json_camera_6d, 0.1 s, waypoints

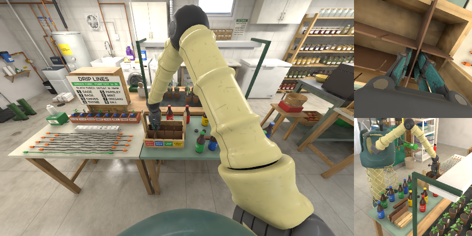R -156 84 905, -1 78 63, -100 -3 2, 19. Base. Camera 1514, 0 -78 -62
{"arm": {"position": [-0.156, 0.084, 0.905], "rotation": [-0.032, 0.627, -0.779, -0.999, -0.029, 0.018], "gripper": 0.019}, "base": [0.000, 0.000, 0.000]}

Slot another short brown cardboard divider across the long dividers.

{"arm": {"position": [-0.157, 0.083, 0.905], "rotation": [-0.032, 0.623, -0.781, -0.999, -0.029, 0.018], "gripper": 0.018}, "base": [0.000, 0.000, -0.001]}
